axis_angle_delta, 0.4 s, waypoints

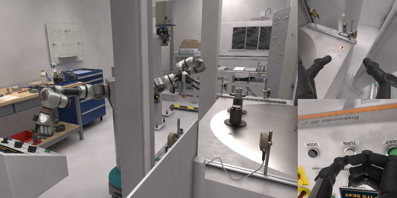R 559 -676 93, 18 -43 -88, 80 59 -12, 0, tips 0 0 145, 23 11 108, 0 11 109, -23 11 108. L 561 212 292, 78 -42 -45, -47 -88 0, 68, tips 0 44 145, 23 -101 130, 0 -42 147, -23 -102 129. Base. Camera 1792 -506 608, -90 35 -27, 37 93 -2

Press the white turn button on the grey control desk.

right position: 0.5 -0.6 -1.5; rotation: -0.21 -0.32 0.92 0.6; thumb: 0.0 0.0 0.0; index: 0.0 0.0 0.0; middle: 0.0 0.1 0.0; ring: 0.0 0.0 0.0
left position: 0.0 0.0 0.0; gripper: 6.9; thumb: 0.0 0.0 0.0; index: 0.0 -0.1 -0.2; middle: 0.0 0.0 0.0; ring: 0.0 0.0 0.0
base: 0.0 0.0 0.0
